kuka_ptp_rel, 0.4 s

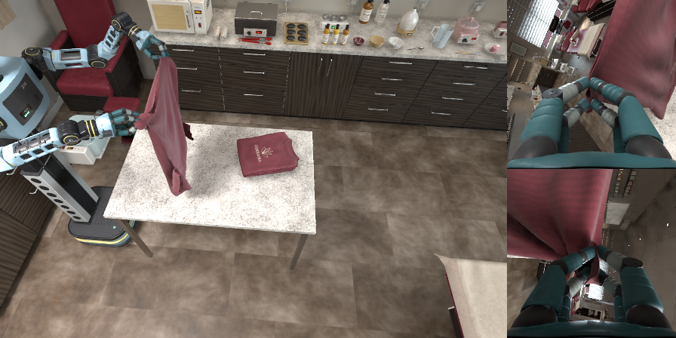R joints 115 48 -104 78 110 -18 -10, 725 -190 712, 85 50 -17, 10 17 98, 0, tips 18 -1 131, 19 12 133, -19 8 132, -19 -7 133. L joints 79 20 -20 67 -134 77 -148, 728 203 709, 81 -36 -46, -58 -42 -70, 0, tips 18 3 131, 19 -8 132, -19 -9 133, -19 6 132. Torso joints 933. Base. Camera 1212 -928 1540, -4 56 -83, 100 8 1

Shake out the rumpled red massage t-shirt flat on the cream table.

; hold
